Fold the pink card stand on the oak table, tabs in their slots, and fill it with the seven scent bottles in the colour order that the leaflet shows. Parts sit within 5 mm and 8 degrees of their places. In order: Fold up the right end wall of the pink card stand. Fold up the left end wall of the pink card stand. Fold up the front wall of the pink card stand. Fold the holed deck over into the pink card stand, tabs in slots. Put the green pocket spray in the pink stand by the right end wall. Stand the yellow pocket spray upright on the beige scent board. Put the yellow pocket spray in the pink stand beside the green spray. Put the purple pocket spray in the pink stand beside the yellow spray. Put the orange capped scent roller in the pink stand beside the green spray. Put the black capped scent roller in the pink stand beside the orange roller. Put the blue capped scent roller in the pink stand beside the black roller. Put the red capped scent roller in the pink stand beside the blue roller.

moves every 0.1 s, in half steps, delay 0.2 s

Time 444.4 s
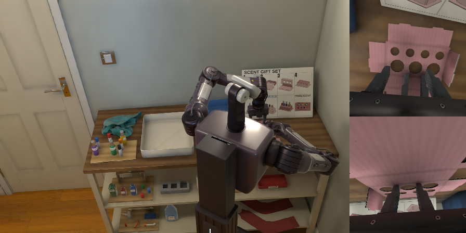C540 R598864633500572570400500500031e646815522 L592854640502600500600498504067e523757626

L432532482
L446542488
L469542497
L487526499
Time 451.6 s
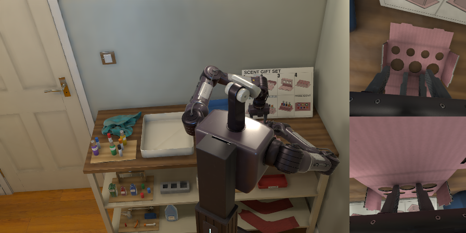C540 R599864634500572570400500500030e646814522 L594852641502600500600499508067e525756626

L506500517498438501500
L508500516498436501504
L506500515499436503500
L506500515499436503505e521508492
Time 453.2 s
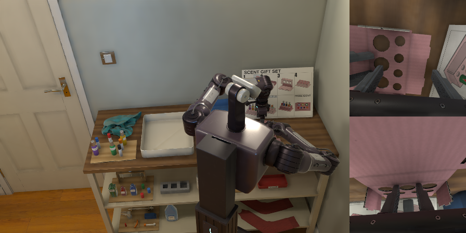C540 R599864634500572570400500500030e646815522 L599860652500600498500502600092e535767623

hold
L499512496
L500524494
L500526494
L499522498
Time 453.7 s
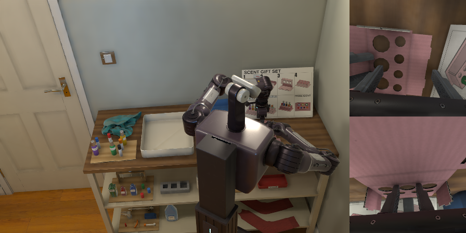C540 R599864634500572570400500500030e646815522 L599862652500600498500502600092e535767623

L497518499499500498500
L497512497497500499500
L495506487496500500500
L495506476
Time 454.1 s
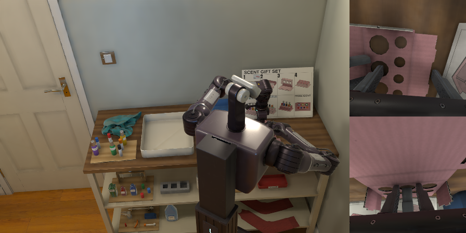C540 R599864634500572570400500500030e646815522 L599866651500600498500502600092e536770623

L495506474
L496504478
L497498480
L498490482
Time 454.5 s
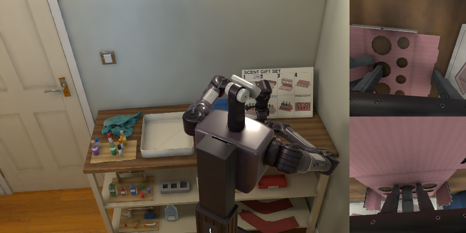C540 R598864633500572570400500500031e646814522 L599866650501600499500501600094e534770624

L499484485
L500480487
L501482485
L500486487
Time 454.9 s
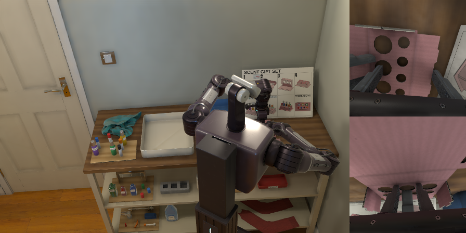C540 R598864633500572569400500500031e646815522 L599864649501600498500502600094e534769624

L499496498
L499508509
L500520511500500500500
L500528506
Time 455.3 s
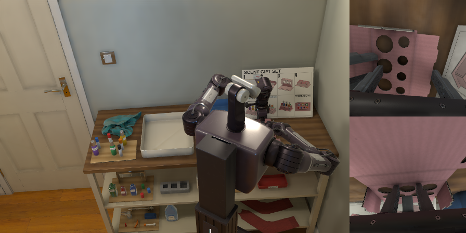C540 R598864633500572569400500500031e646815522 L599862649500600497500503600092e534768624

L500520494
L500502483
L498492482
L498486484498500501482
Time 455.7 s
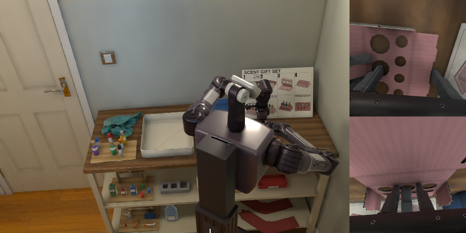C540 R598864633500572569400500500031e646815522 L599866650500600497500503600093e536771623

L497480486494500500500
L497478486487500500464
L497482480485500499500
L497486475485500499460
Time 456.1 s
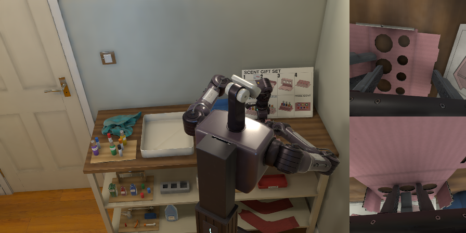C540 R598864633500572569400500499031e646815522 L599863649501600497500503600094e534769624

L499498462481502501461
L499508458482502502460
L500518472484500502474
L499528481483500500500
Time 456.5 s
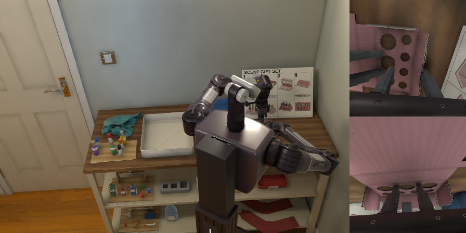C540 R598864632500572569400500499031e646815522 L599860646501599488500512599043e535768623

L498532484485502499500
L497528486487502500500
L497522492492500501500
hold
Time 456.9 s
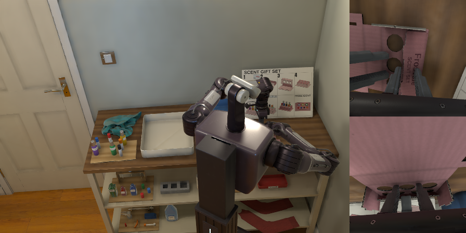C540 R598864632499572569400500499031e645815522 L599864643501598479500521598025e538772622

hold
hold
L497502499
L499490503502500499506
L499482509506500500500
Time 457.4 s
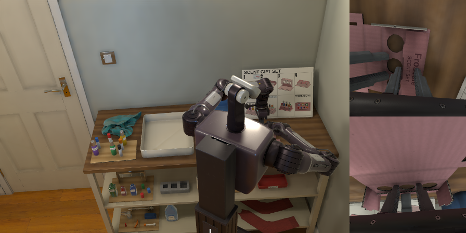C540 R598864632499572569400500499031e645815522 L599864643500597477500523597024e540773621

L500476511511500500518e493474505
L498482511515500501500
L498488511517500500530
L497496510517500500500
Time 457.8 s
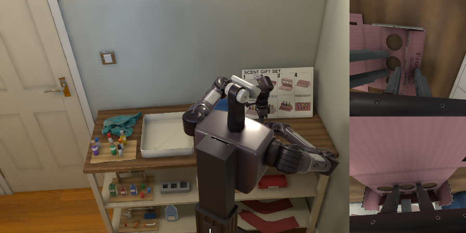C540 R598864632499572569400500499031e646814522 L600861645500598482500518598025e538770622

L498502511516500498500
L499508509512500498500
L498510507508500499500
hold
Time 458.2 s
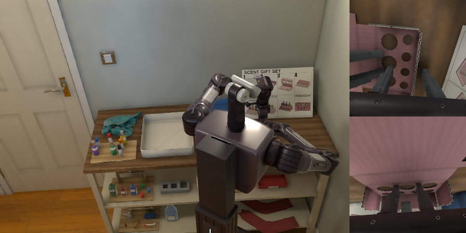C540 R598864633499572569400500499031e645814522 L599860647500600495500505600055e534767624

L499502503
hold
hold
R504494499
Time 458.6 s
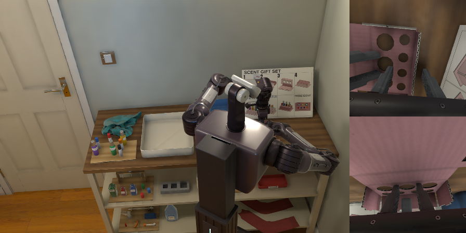C540 R598864633499572569400500499031e645814522 L599861648500600499500501600055e534767624

R503472490497498499512
R501460468499478492500
R499466441501454485526
R500480425499438481500
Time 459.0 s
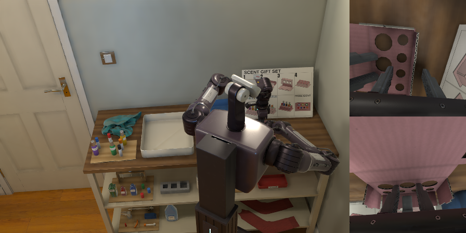C540 R598862632499573568400500498031e646814521 L599862649500600498500502600055e533767624

R502494418499432479539
R502502418498430477500e539458449
R502504418498430477524e533456456
R501502416499430479500
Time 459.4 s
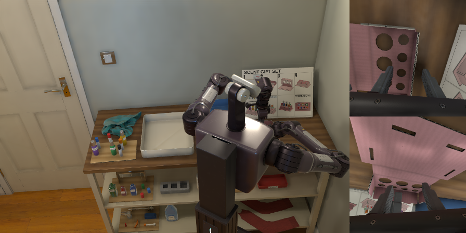C540 R599857618481575564410513458061e655807510 L599861648501600498500502600055e533767624

R501502415499428479514
R502504414499428479500
R506504417499432479511
R508512423499436479500
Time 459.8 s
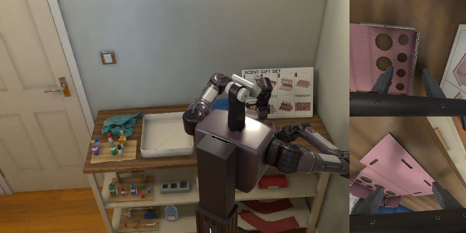C540 R600858600464580549447526419099e661798501 L599861648500600498500502600055e533767624

R507522431498444482500
R502532459498466490500
R498538484
R499526496
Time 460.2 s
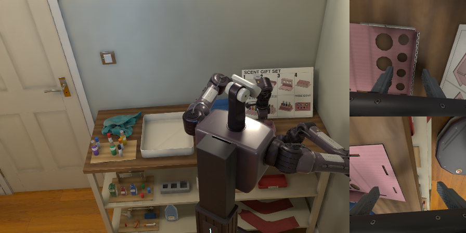C540 R602861583458586529494530405110e663793497 L599861648500600498500502600055e533767624

hold
hold
hold
hold
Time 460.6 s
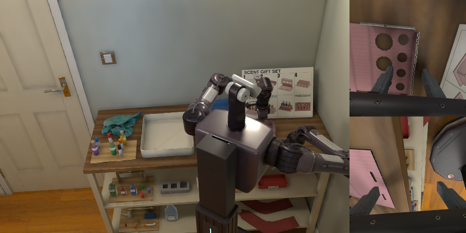C540 R602866581457586527499529404110e663795497 L599861648500600498500502600055e533767624

hold
R496498500
hold
R497498499
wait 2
R499508498 L494512489
R501518497 L491522482
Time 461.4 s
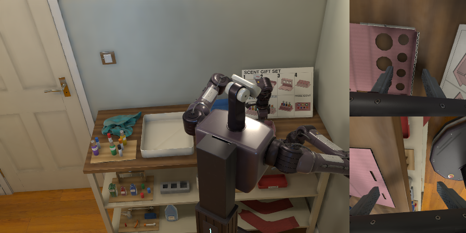C540 R602866581457586527499529404110e663795497 L599861648500600498500502600055e533767624

R501522497 L493526481
R501522497 L497520486
R502522495 L496512482
R502526495 L497504480
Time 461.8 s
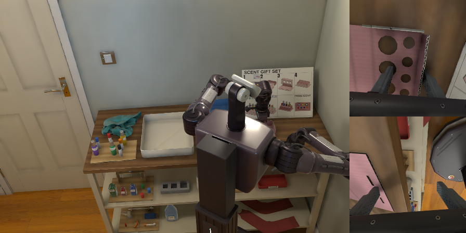C540 R602869581457586528499530405110e663796496 L599866645500600498500502600055e532769625

R502524495493500498500 L498502482
L500500483
L500494483
L500484483
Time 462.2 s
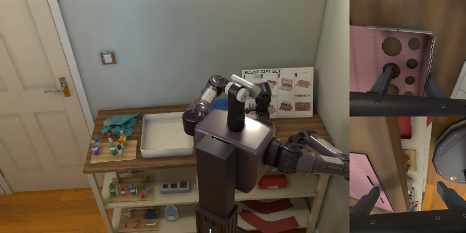C540 R602870581457585530500534406110e662796494 L598866643501600500500500600056e531769625

L500476483
L501470480
L502466476
L501464474
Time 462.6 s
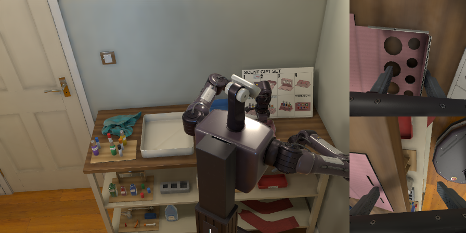C540 R602870581457585531500534406110e663796494 L598863643501600501499499600056e531768625

L503466467
R502522495 L503468461e502472495
Re499500526 L502472454e504468494
L502480452e502478495
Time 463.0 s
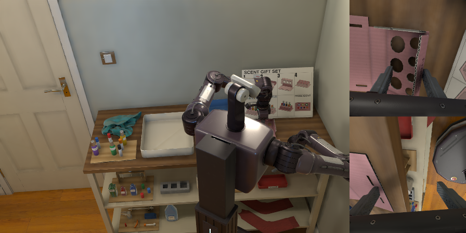C540 R602870581457585531500534406110e662796494 L598854640501600501499499600057e529764626

L502488459e501492497
L502496465
L501504474
hold
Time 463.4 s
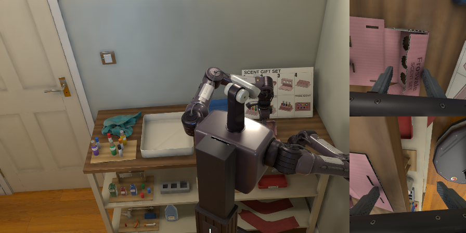C540 R602870581457585531500535406110e663796494 L598849633500600501499499600056e528757625

hold
hold
L502524506
L502536523
L503544526
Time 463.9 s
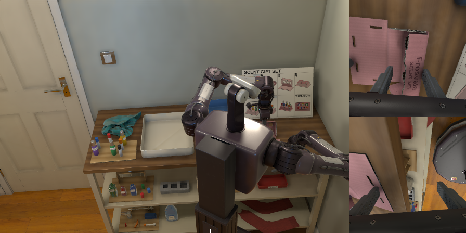C540 R602870581457585531500534406110e663796494 L598848632500600501499499600056e528757625

L503548525
L503544525
L503538525
L500528513
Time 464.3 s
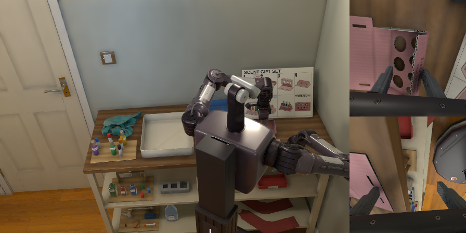C540 R602870581457585531500534406110e663796494 L598855640500600500499500600056e530761625

L497518499
L497508486
L498496482
L499482485
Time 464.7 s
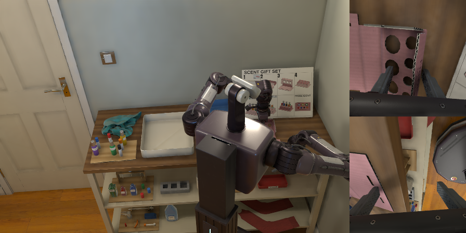C540 R602870581457585531501535406110e663796494 L599862642500600498500502600055e532765625

L498474484
L498468477
L498464471
L496464461e494474500
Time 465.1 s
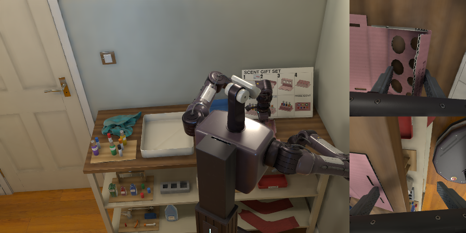C540 R602870581457585531501534406110e663796494 L599859639501600499500501600055e530763625

L493466451e491472499
L492470443e492468496
L490476438e494472496
L491482435e497482497
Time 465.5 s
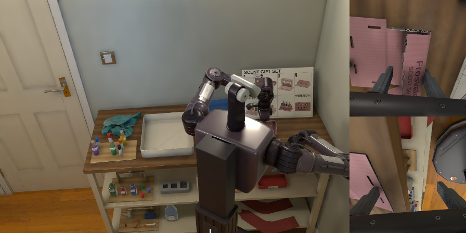C540 R602870581457585531501534406110e663795494 L598850631501600499500501600055e528758625

L491490435
L494494443
L498498449498500501495e511492494
L498506454e514492493
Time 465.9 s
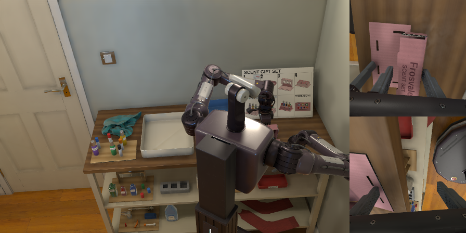C540 R602870581457585531501535406110e663796494 L596846617501600499500501600055e526753625

L498510460498500501487
L498514465
L500516470498500501488
L498518477
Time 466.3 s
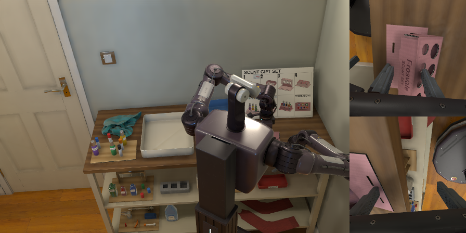C540 R602870581457585531501534406110e663795494 L596847607500600499500501600045e528752624

L498518484499500498496
L498518488
L499516492
hold
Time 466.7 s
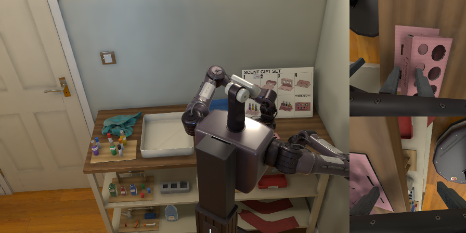C540 R602870581457585531501535406110e663795494 L596851601500600498500502600029e530755623

hold
hold
L497506497
L497510491
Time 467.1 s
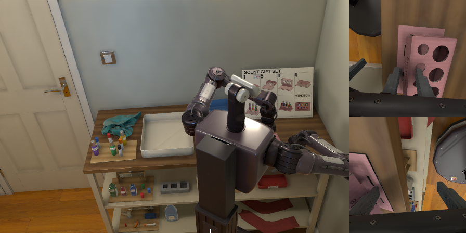C540 R602870581457585531500535406110e663795494 L596852600501600498500502600029e531756623

L498512490
L499512492
L498508494
L499508496
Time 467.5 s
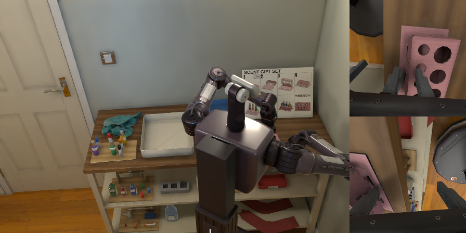C540 R602870581457585531501535406110e663795494 L596854598501600498500502600030e532757623

L499510496
L499510496
L499510496
L497510497
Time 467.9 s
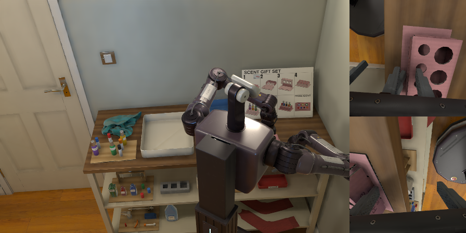C540 R602870581457585531501534406110e663795494 L596855597501600499500501600030e532758623

hold
L497508499
hold
hold
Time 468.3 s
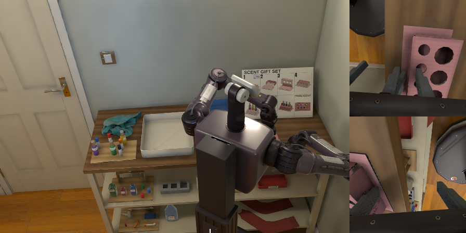C540 R602870581457585531500535406110e663795494 L596856597501600499500501600030e533758623

R502506495 L497506499
R502490495 L497504499
R502476489 L497494499
R496468484 L496486500
R495478487 L496484500
hold
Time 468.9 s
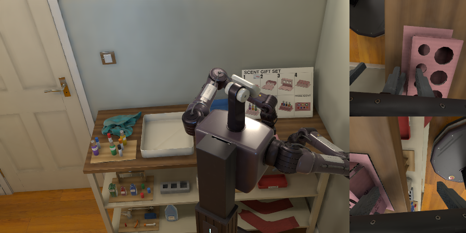C540 R603867580457586528500530405110e663794495 L596856597500600498500502600029e532758623

R497498499 L497498499
hold
hold
R497492499e501494502 L497492499e505488496
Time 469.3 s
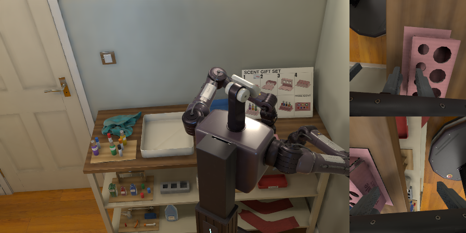C540 R603865579458587527500529404110e664793494 L596854597501600498500502600029e532757623

R497480499e501480502 L497480499e505476496
R497466499e499466503 L497466499e504468499
R497454499e499458503 L497456499e502460499
R497446499e501454502 L496446501e502454499
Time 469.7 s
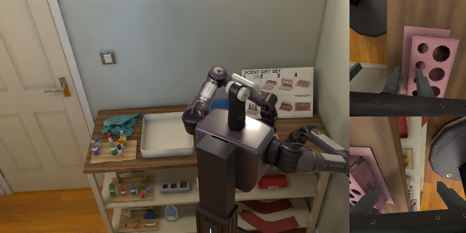C540 R603862579457586527500529404110e664791494 L596852597500600498500502600029e532754623

R497446499e501454504 L496446501e500452500
R498454501e500456504 L497452499e502456499
R498458501e500458504 L497456499e504460499
R497456499e499458503 L497456499e504460499
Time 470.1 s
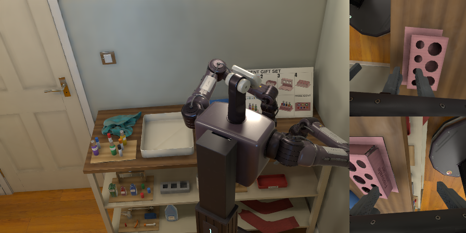C540 R603851579457586527500529404110e664781494 L596840597501600498500502600029e532744623

R497456499e501458502 L497456499e504458499
R497460499e501460502 L497460499e504460499
R497460499e499460503 L497460499e504462499
R497460499e499460503 L497460499e504462499
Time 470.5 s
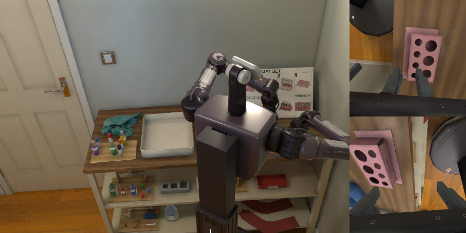C540 R603841579457587527500529404110e664771494 L596831597500600498500502600029e532734623

R498466501e499462503 L496466500e504466500
R497480499e500472504 L496480500e504476500
R497492499 L498492501
hold
